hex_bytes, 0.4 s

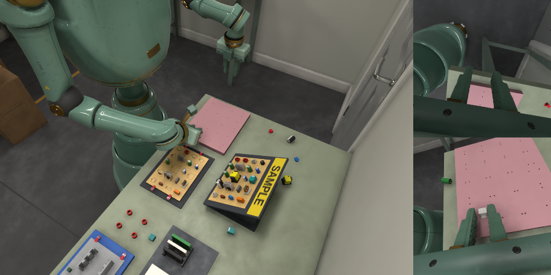R -29 746 626, 38 65 66, 87 0 -50, 18. L 102 678 862, 0 100 0, 86 0 -51, 30. Base. Camera 1585, 1 79 62, 100 -1 0

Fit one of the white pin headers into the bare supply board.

7E17EE8528268667D5D5B800800800800800800BA1800800800
